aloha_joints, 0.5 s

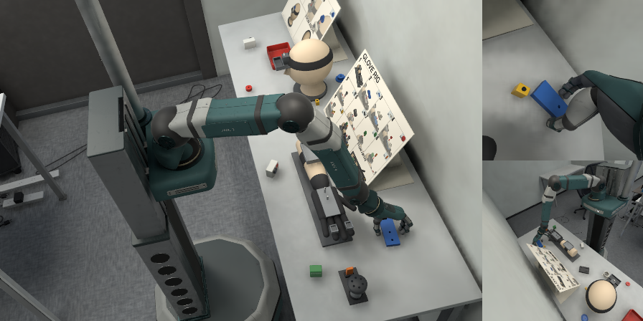R joints 21 71 88 -17 -19, 636 -216 16, -2 -20 -98, 99 -11 0, 57, tips 15 11 124, 24 83 125, 7 83 125. Torso joints 758. Base. Camera 208 -919 1383, 1 63 -78, 98 -18 -13
[0.365, 1.233, 1.532, -0.300, -0.327, 0.60, 0.015, 0.011, 0.124, 0.024, 0.083, 0.125, 0.007, 0.083, 0.125, 0.758, 0.000, 0.000, 0.000]

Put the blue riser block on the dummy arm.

[0.365, 1.233, 1.531, -0.299, -0.327, 0.44, 0.015, 0.019, 0.124, 0.024, 0.075, 0.125, 0.007, 0.074, 0.125, 0.758, 0.000, 0.000, 0.000]
